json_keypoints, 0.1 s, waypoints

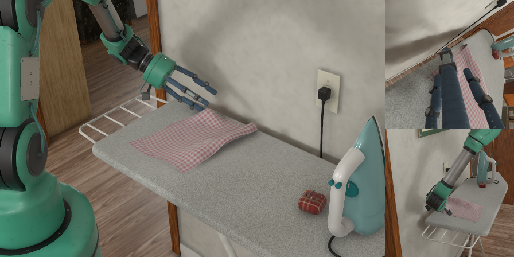R 742 154 927, 33 -82 -47, 17 -44 88, 60. Camera -362 -940 1845, 58 61 -55, 70 -71 -6
{"arm": {"points": [702.5, 251.6, 984.4, 734.9, 171.3, 892.2, 748.8, 135.9, 962.7]}}

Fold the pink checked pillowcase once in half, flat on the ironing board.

{"arm": {"points": [695.8, 233.8, 988.0, 727.6, 153.6, 895.5, 742.1, 118.1, 966.0]}}
